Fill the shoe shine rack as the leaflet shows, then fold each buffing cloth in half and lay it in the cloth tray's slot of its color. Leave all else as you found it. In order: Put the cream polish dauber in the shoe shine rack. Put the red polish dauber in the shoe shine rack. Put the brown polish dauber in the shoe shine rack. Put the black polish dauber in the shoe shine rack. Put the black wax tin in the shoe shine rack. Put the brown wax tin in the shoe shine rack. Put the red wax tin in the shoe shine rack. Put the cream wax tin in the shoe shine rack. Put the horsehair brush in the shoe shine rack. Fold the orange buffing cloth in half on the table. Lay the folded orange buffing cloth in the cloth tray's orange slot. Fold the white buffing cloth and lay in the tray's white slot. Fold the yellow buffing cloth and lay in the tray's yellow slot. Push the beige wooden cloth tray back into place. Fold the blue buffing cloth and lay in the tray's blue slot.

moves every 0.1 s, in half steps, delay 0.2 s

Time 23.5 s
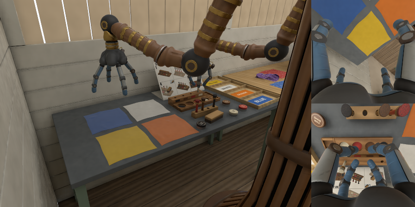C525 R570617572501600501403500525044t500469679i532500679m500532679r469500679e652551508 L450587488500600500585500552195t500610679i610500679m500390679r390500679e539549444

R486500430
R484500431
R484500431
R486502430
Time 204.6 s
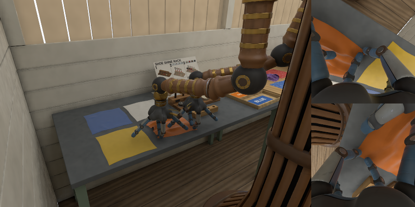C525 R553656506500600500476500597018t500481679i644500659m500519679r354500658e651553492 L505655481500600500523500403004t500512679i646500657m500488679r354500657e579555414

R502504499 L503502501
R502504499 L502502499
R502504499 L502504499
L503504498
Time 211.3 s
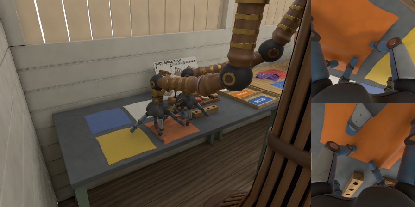C525 R543657522500600500481500598056t500463679i644500659m499538679r354500658e638549499 L501657495500600500523500403055t500538678i646500657m500463679r354500657e571556423

hold
Rm502500500 L502504499t500500501
Lm500499500
Lt500497499i498500501m500505499r502500502
Rm502499500 Lt500494498i494500505m500510497r507500506
Rt500499500 Lt500493497i493500506m500511496
L503502501t500494498i492500506m500508497r508500506
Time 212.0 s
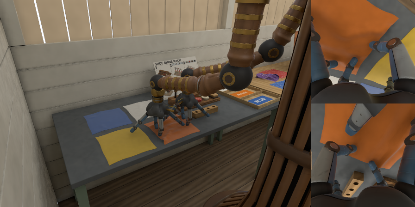C525 R543657522500600500481500598056t500463679i644500659m499538679r354500658e638549499 L501657494500600499523499403054t500537678i644500659m500463678r355500658e571556423

Lt500497499i492500506m500501500r508500506
R503504498t500504500m501496500 L503500501t500496499i492500506m500503500r508500506
R504504495 L503500496t500491497i492500505m500510496r508500505
R504504491m501499500 L503500494t500488495i492500505m500515493r508500505
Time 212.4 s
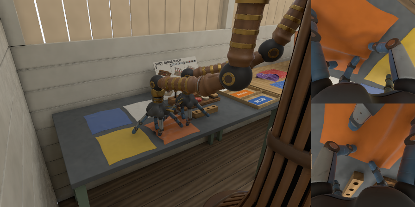C525 R543657522500600500481500598056t500462679i644500659m499538679r354500658e638549499 L501657494500600499523499403041t500532677i634500667m500472675r366500667e571556423

R506506490t500505500m501500500 L502500492t500490496i492500505m500514494r508500505
R506506490t500504500 L502500492t500494498i492500505r508500505
R507508487t500504500m501499500 L504500491t500496500i492500504m500505499r507500504
R507508487t500505500 L504500491t500496500i495500502m500504500
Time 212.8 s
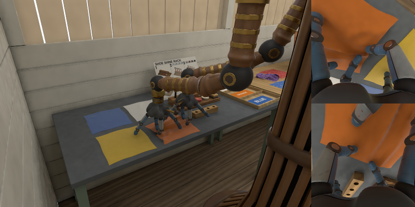C525 R543657521500600501481499598053t500467679i644500659m499540679r354500658e639549498 L501657493500600500523500403015t500520672i626500672m500486669r374500672e572556422

R508508489t500504500m501498499 L502500492t500510507i524500483m500486510r476500483
R508510489t500504500 L503500494t500505507m499489510
R507510487t500505500m501497499 L505500493t500500505m499492507
R507510487m502498499 L506504490t500496503m500499503
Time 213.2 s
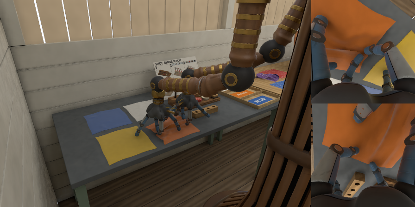C525 R544656520499600501481499598053t500472679i644500659m499545680r354500658e639549498 L502658492500600500523500403017t500520675i633500668m500483675r366500668e573556421

R508510486t500505500m502497499 L506506490t500495502m500501502
R507512487t500505500m502497499 Lm500497501
Rt500504500m501497499 Lt500497502
Rt500501500m501495499 Lt500497501
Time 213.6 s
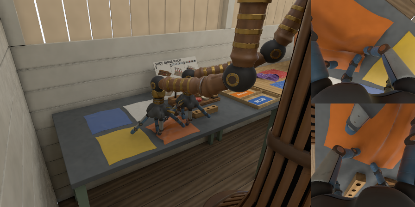C525 R544657519499600501481498598053t500478679i644500659m499551680r354500658e640549497 L502657491500600500523501403014t500514678i645500658m500480678r354500658e573556420

Rt500506497i499500500m501484496r502500502 Lt500501500m500502499
Rt500511493i495500504m502475492r506500505 L503510498t500495496i496500503m500513494r502500502
R506510494t500514491i492500506m502471490r510500508 Lt500489493i492500506m500521490r506500505
Rt500509494i493500505 Lt500486492i492500506m500523488r509500507
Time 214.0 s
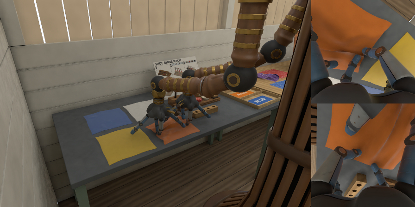C525 R544657518499600501481499598039t500486676i640500663m499545677r356500660e640549497 L502657490500600500523500403012t500510677i644500659m500479678r354500658e573556420

Rt500505498i495500503m500490497r508500506 Lt500491494i492500506m500516491r508500507
Rt500503500i499500501m500496500r508500506 Lt500494496i492500506r508500506
Rt500503500i501500499m500497500r508500505 Li492500505r508500506
Rt500504500m500496500r508500505 Li492500505r508500505
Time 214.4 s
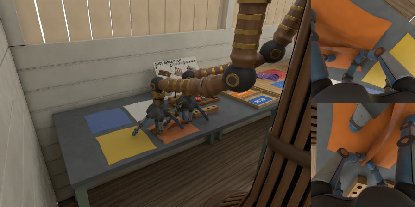C525 R544658517500600500481500598009t500495671i627500672m500524671r367500668e640549497 L502658490500600500523500403000t500503673i634500666m500490673r364500666e573556420

Rt500505499m500495499r507500504 Li492500505r508500505
Rt500505499m499494499r507500504 Li492500504r506500504
Rt500506499m499493498r506500503 Lt500493496i492500504r507500504
Rt500506499i505500497r505500502 Li493500504r504500502
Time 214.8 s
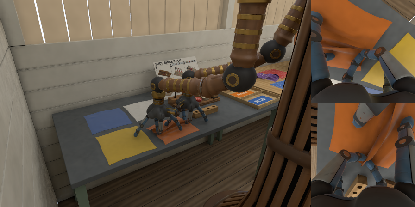C525 R544658517500600500481500598002t500499671i624500674m500521671r376500673e640549497 L502658490500600500523500403000t500504674i625500672m500490673r373500672e573556420

Rt500507498m500492497r504500502 Li495500503
Rm500491496r504500502 Li495500503m500512493r502500501
Rt500507497m500489495r504500501 Lr503500501
hold
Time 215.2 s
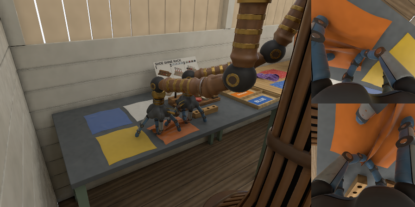C525 R544658517500600500481500598001t500502672i627500672m500522673r381500676e640549497 L502658490500600500523500403000t500503674i619500676m500490673r378500674e573556420

Lr503500501
Lr504500501
Rm500487494
R503502498 L503500498
R503498498 L503496498r502500501
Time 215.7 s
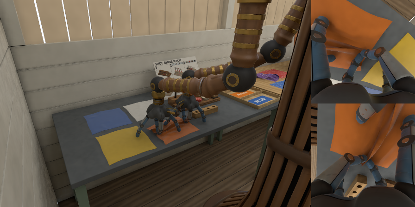C525 R544657518500600500481500598000t500503673i629500671m500523674r385500677e640549497 L502658490500600500523500403000t500504674i618500676m500489674r383500676e573556421

R504494500t500506496 L503492498t500492495m500513492
R504490500m500487493 L504488500
R504484500t500507496 L504482500
R504480500 L503480498
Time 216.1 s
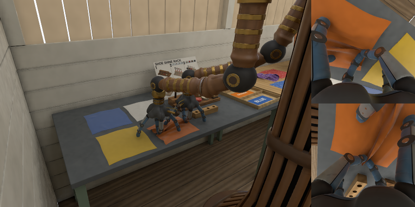C525 R544656518500600500481500598000t500503673i629500671m500523675r385500677e641550497 L502656490500600500523500403000t500504675i616500677m500490673r384500677e574556420

R502482499m500486493 L502482499
R500484500 L500486500
R500490500t500507495 L501488502
R500494500t500508495 L503492501
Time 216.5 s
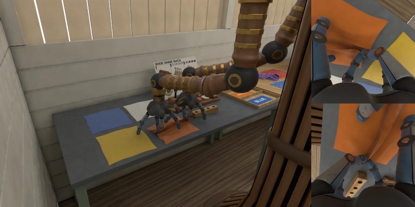C525 R544653518500600500481500598000t500503673i629500671m500523675r385500677e642550497 L503653490500600500523500403000t500504675i615500677m500490674r385500677e575556419

Rm500485492 L502496499
L502498499t500504504i531500480m500494505r469500481
Lt500503504m500495505
Lt500501503m500497504
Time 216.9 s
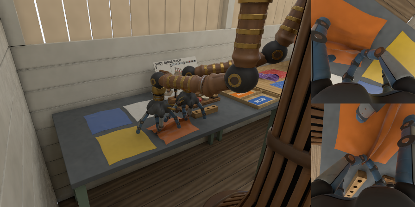C525 R544652518500600500481500598000t500503674i629500671m500523675r385500677e642550497 L502652490500600500523500403000t500505676i622500674m500489675r378500674e575556419

Rt500508495 Lm500501502
Li502500498m500504500
Lt500507500m500501500
L504498500t500513500m500494500
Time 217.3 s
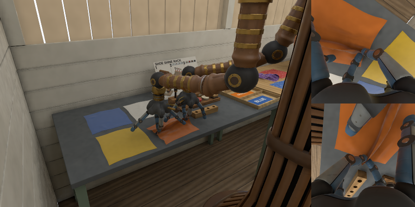C525 R544652518500600500481500598000t500504674i629500671m500523676r385500677e642550497 L502652490500600500523500403000t500506679i646500658m500487679r354500658e575556419

L507496501t500518501m500488500
L509496504t500518500m500484500
L509496504t500516500m500483500
L509496504
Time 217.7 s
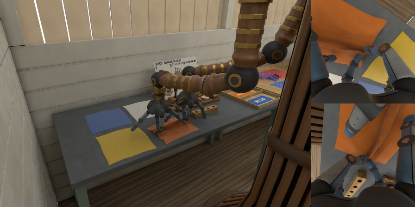C525 R544652518500600500481500598000t500504674i629500671m500523676r385500677e642550497 L503652491500600500523500403027t500524679i646500657m500478678r354500658e575556419

hold
Lt500502500
hold
hold
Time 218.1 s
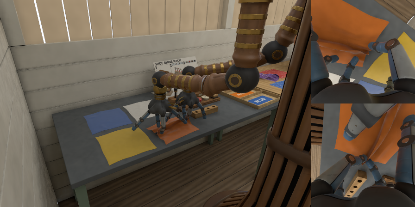C525 R544652518500600500481500598000t500504674i629500671m500523676r385500677e642550497 L504651491500600500523500403049t500535679i646500657m500466678r354500658e575556419

hold
L504502500
L505506497
L504510495
L504514495
L503514498
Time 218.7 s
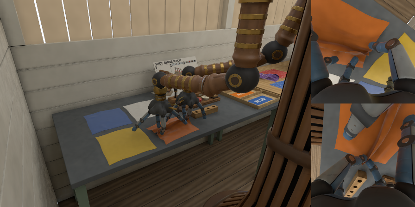C525 R544652518500600500481500598000t500504674i629500671m500523676r385500677e642550497 L505653491500600499523499403049t500535679i646500657m500466678r354500658e575556418

L503512498
L505510497
L503506498
hold
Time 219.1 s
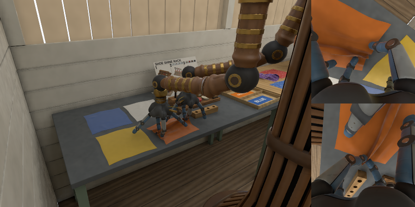C525 R544652518500600500481500598000t500504674i629500671m500523676r385500677e642550497 L505656490500600499523499403049t500535679i646500657m500466678r354500658e575556419

hold
Lt500498500m500502500
Lt500495500m500504500
hold
Lt500495500m500504500
Lt500495500m500504500
